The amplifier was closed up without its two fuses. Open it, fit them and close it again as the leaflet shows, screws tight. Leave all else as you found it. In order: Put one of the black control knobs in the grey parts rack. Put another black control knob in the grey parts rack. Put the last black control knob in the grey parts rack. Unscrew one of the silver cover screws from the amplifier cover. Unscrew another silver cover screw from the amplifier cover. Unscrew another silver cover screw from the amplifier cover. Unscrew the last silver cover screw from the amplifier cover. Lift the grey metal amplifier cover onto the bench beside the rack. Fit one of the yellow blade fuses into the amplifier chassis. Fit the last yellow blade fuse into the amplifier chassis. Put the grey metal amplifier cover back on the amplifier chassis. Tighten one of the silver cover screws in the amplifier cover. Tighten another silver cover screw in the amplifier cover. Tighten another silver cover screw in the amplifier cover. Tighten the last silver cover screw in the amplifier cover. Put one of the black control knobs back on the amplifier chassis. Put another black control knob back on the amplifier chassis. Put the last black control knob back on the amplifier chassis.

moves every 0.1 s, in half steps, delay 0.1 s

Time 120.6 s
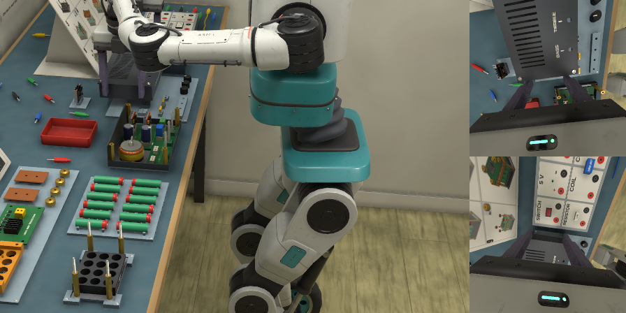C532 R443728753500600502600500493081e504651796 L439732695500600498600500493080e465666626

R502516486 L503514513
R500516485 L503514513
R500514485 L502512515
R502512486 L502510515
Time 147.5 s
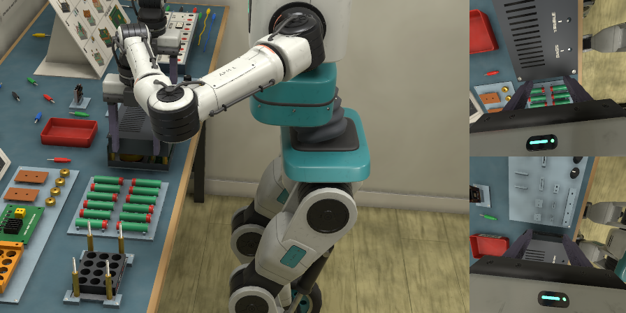C532 R459726684501600503600499492081e468650756 L454730626499600498600501492080e481667557

R500514484 L501514513e498498501
R500512484 L501512513e497502505
R500512485 L500512515
R498510485 L500512515
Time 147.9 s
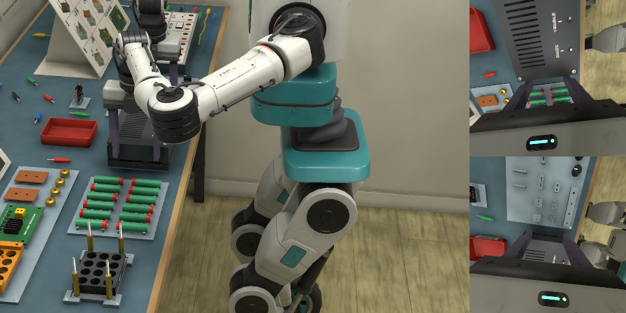C532 R460730684501600503600499492081e468652756 L454733626499600498600500492080e481667556

R500506485
hold
hold
R501504496494500500460 L501504502504500499460
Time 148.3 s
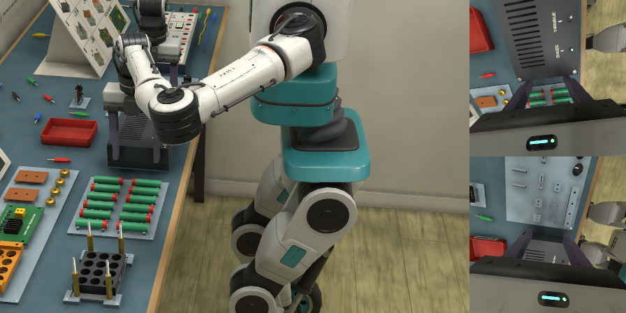C532 R459731684500600503600500492081e468652756 L454734626499600498600500492080e481668557

R501498504494500500460 L500496494504500499460
R502476507498500499460 L500462492501498498460
R499456504500492500500 L503430497500500500500
R490466499500456500500 L524446504500508500460
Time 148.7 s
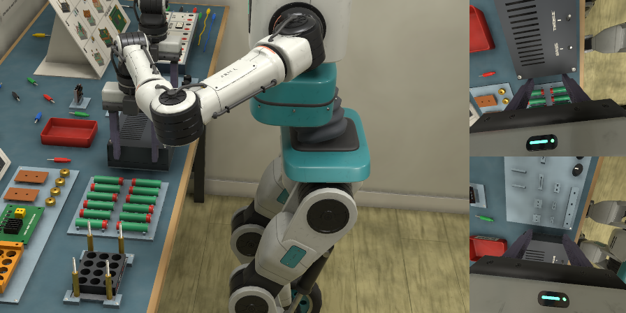C532 R460730685500600500600500492081e469652759 L454733625500600500600500492074e482666555

R483488495500418500460e498488493 L543478511500514500476
R479496492500402500474 L552492516500516500500
R477498492500400500500 L552494516498516499500
R479498494500400500500 L545502516499514498500
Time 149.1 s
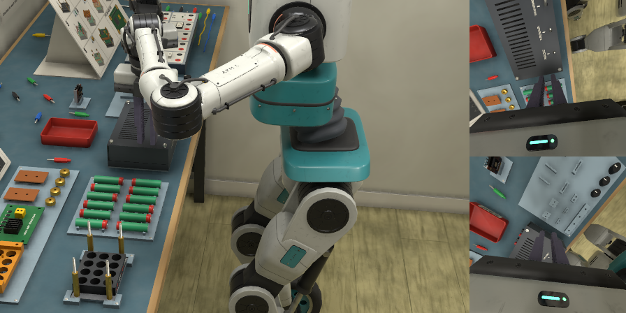C532 R456724684500600500590500543019e469649758 L462723627499600500599501484018e482664555

R479496494499400502500e496500491 L536508512501512498500
R479496492499398502500e496498491 L521508506
R479498492500398500500e496500491 L508502502500502500500
R477498494500400500500e496500491
